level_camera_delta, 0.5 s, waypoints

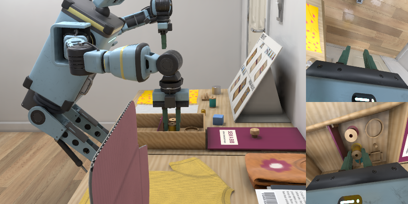R 40 424 1101, 0 100 0, 99 0 -14, 26. L 44 285 1906, 0 100 0, 10 0 100, 40. Base. Camera 467, -1 29 96, 100 5 0

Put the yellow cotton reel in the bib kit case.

R500505499500500500474 L500500500500500500500 B500500500
